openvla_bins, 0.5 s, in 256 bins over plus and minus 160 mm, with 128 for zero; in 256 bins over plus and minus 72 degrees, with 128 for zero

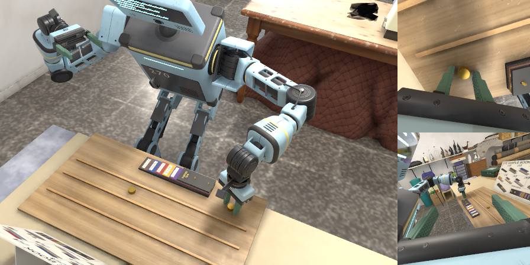R -394 -286 1232, 73 55 -41, -68 48 -56, 110. L 106 236 1162, -9 74 66, -59 -57 57, 38. Camera 1723, 8 -74 -67

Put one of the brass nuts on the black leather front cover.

128 128 128 128 128 128 255 128 128 128 128 128 128 0
